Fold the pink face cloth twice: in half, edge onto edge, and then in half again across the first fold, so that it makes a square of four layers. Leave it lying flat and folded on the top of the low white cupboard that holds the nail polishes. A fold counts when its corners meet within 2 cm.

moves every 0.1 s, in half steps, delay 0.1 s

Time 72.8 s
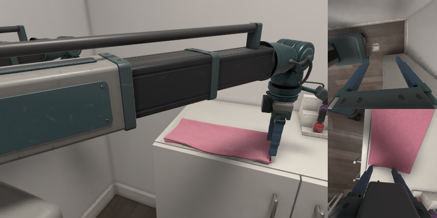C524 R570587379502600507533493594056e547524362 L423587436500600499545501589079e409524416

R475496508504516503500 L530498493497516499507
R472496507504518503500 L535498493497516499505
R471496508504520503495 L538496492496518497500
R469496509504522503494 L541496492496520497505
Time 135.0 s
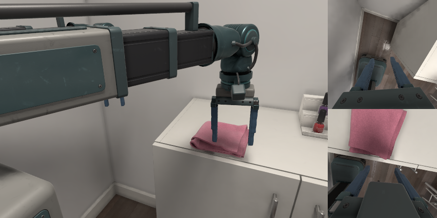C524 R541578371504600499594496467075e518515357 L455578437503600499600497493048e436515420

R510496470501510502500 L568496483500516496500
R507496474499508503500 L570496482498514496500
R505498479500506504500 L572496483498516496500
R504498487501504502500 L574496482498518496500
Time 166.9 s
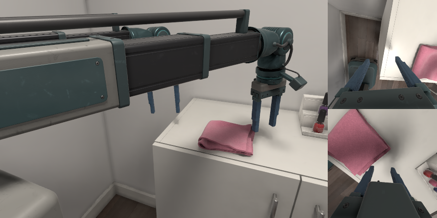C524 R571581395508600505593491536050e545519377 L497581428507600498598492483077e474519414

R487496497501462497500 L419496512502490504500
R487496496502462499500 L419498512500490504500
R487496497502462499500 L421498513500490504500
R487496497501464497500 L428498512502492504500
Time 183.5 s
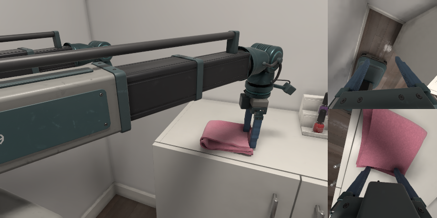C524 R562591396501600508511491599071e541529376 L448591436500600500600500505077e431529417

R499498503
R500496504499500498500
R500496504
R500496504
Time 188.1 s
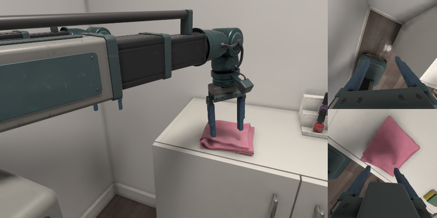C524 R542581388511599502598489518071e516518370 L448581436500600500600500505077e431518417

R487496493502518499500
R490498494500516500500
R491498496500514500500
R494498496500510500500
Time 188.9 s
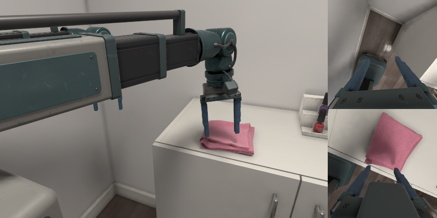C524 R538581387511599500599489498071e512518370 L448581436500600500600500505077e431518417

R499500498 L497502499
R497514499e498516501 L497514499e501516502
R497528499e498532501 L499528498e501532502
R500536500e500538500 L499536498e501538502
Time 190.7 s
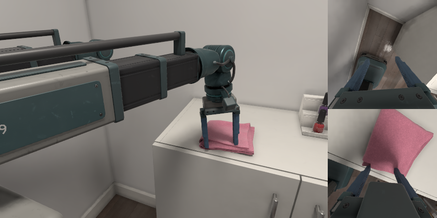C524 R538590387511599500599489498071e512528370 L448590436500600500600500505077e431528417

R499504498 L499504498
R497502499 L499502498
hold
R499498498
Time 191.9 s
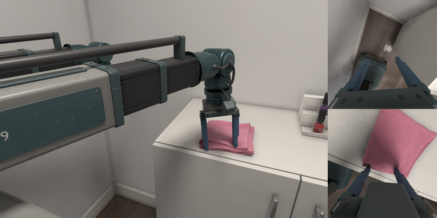C524 R538592387511599500599489498070e513530370 L448592436500600500600500505077e431530417

R499498498499500498495
hold
hold
hold
R500498500499500498497
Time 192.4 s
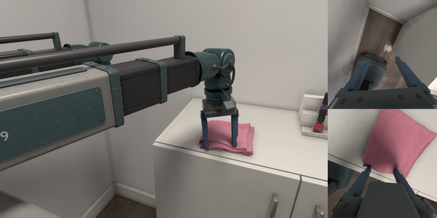C524 R538592387511599500599489498066e513530370 L448592436500600500600500505077e431530417

R502498499499498498500
R503498496499496498496
R503496496
R504496498500496496496
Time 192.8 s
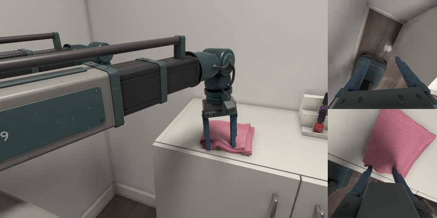C524 R538592387511599500599489499059e513530370 L448592436500600500600500505077e431530417

R505496497
R505496497499496498500
R505498497499494498500
R504496495501494497500
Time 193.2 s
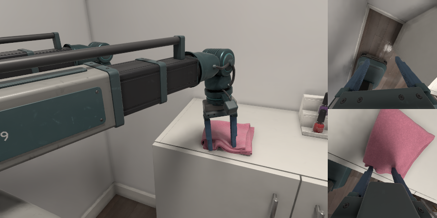C524 R539592386513599500599487502055e513530370 L448592436500600500600500505077e431530417

R503496496501496497500
R501496497499498498504
hold
hold
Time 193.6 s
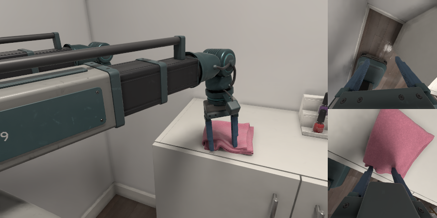C524 R540592386514599501599486505055e513530369 L448592436500600500600500505077e431530417

hold
R499498498500500500497
hold
hold
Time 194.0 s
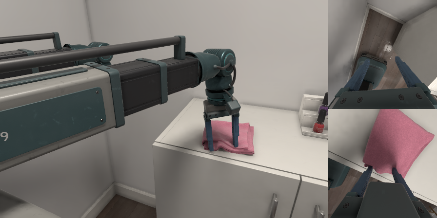C524 R540592386514599501599486505059e513530369 L448592436500600500600500505077e431530417

R499498498499500498497
hold
hold
hold
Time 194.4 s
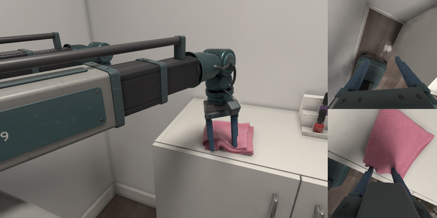C524 R540592386514599500599486505053e513530369 L448592436500600500600500505077e431530417

R500498500500500500497
R502498499500498500500
R504498498499496498497
R504496498501494497500
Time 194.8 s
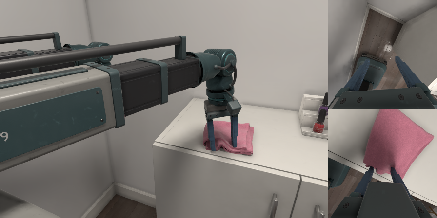C524 R540592386514599500599486506047e513530369 L448592436500600500600500505077e431530417

R502496499501494497500
R503496496501494497500
hold
R502496499499498498500
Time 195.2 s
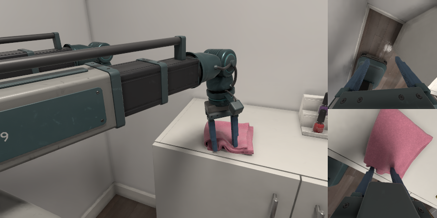C524 R541592386515599502598485510047e513530368 L448592436500600500600500505077e431530417

R500496500499498498500
hold
hold
R499498498500500500504
hold
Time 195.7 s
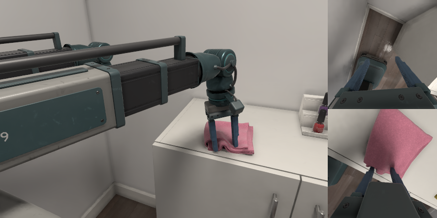C524 R541592386516599501598484511047e513530368 L448592436500600500600500505077e431530417

R500496500501500497510
R500494500501500493500
R500494500502500490508
R503494501502500490500
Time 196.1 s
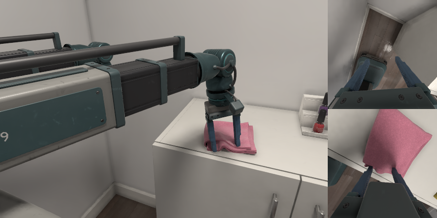C524 R542591386518598502598482511057e512530368 L448592436500600500600500505077e431530417

R504494500502500490510
R507494501500500491500
R507494501501500493500
R510494502502500490500
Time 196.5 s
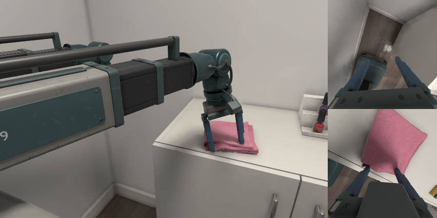C524 R543590386523597503597477510074e510529367 L448592436500600500600500505077e431529417

R512494501
hold
R504496500500500496500
hold
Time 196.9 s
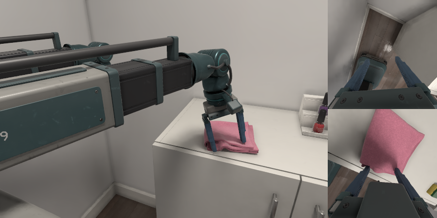C524 R544590386526597503596474511074e509530367 L448592436500600500600500505077e431530417

hold
R504494498 L500496500
R504482498e496486500 L500484500e501486502
R502466499e496470500 L499468498e500470500
R500452500e494460501 L497456499e500460500
R497452499e496458500 L497454499e501458502
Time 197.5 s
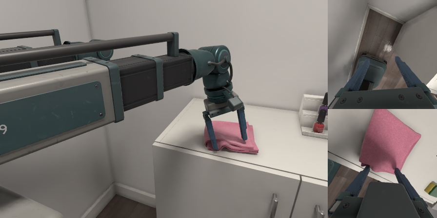C524 R545587386527596503596473510075e509526367 L448589436500600500600500505077e431526417

R497462499e497466499 L499464498e501466502
R499480498 L499482498
hold
hold
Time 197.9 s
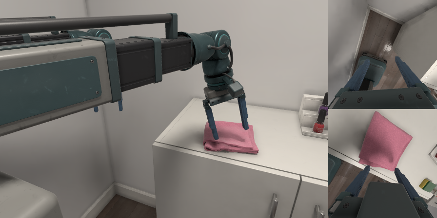C524 R544580386527596503596472510075e509519367 L448582436500600500600500505077e431519417

hold
hold
R501496497500500500504
R504498495
R508498494499500503500
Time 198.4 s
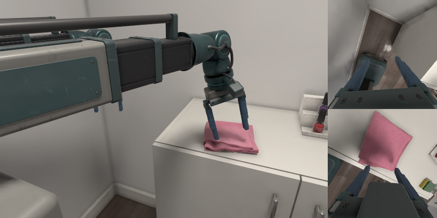C524 R545580386528596503596472510075e509520367 L448582436500600500600500505077e431520417

R513498491500498504500
R520500490501498506500
R523500488499498507500
R527500486497498508500
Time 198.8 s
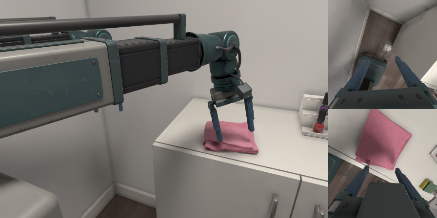C524 R548581384524597503596475511079e513520366 L448582436500600500600500505077e431520417

R528500485497498508500
R532500484499498507500
R531500482500498509500
R531500482498498510500
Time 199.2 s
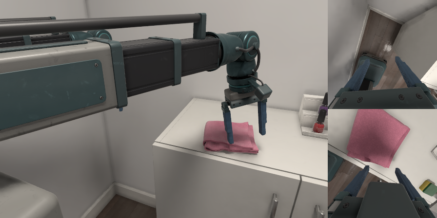C524 R555581381519598502597481513079e523520365 L448582436500600500600500505077e431520417

R534498483498498510500
R534498483498498510500
R534498483498498510500
R532498484497498508500
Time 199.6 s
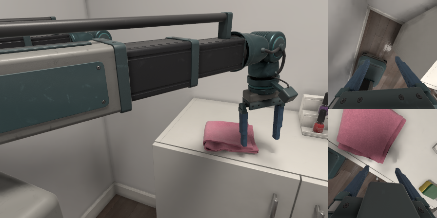C524 R563582378511599502598489515079e535520363 L448582436500600500600500505077e431520417

R528496485499498507500
R526496485499498507500 L497496499
R524496485499498507500
R520496490498500505500
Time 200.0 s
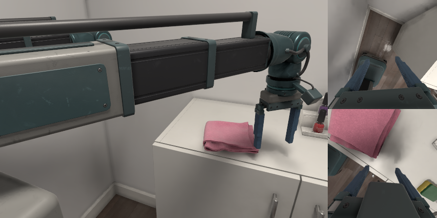C524 R570582375504600501599496517079e545520361 L448582436500600500600500505077e431520417

R516496492500500504500
R510496493
R505496493
R501496497498500501500
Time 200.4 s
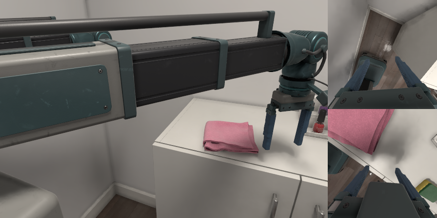C524 R574582373501600500599499517079e551520360 L448582436500600500600500505077e431520417

hold
hold
hold
hold
hold
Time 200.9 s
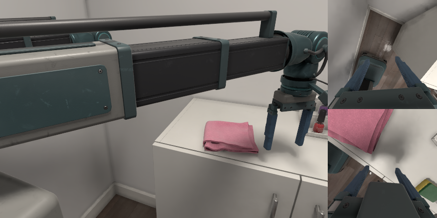C524 R574582372500600500599500517079e552520361 L448582436500600500600500505077e431520417

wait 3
L503498496
R496496502502504499500 L508498494
R496496502501508497500 L517498489499500498500
R495496503501510497500 L524498485499502498500
R496496505501514497500 L534498483500504496500
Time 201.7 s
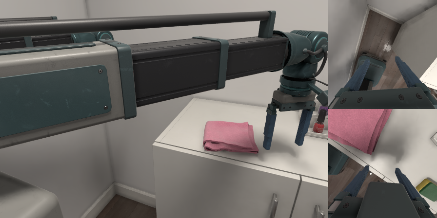C524 R574582373501600500599499514079e551520361 L450582434500600500600500505077e433520416

R496496505499516498500 L541498479500504496500
R494496505498516496500 L547496474500504496500
R495496507500518496500 L552496471500504496500
R496496505502520495500 L558496468500506496500
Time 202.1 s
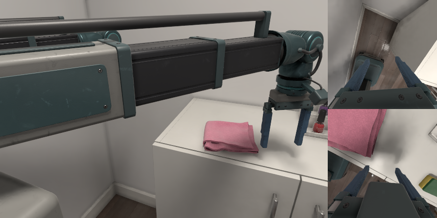C524 R573582374503600499600497503079e549520362 L459582430503600500600497502077e439520413

R496496505500518496500 L564496467499506494500
R494496505501518497500 L569496464499506494500
R495496507501516497500 L572496461499506494500
R496496505501514497500 L573496458499506494500
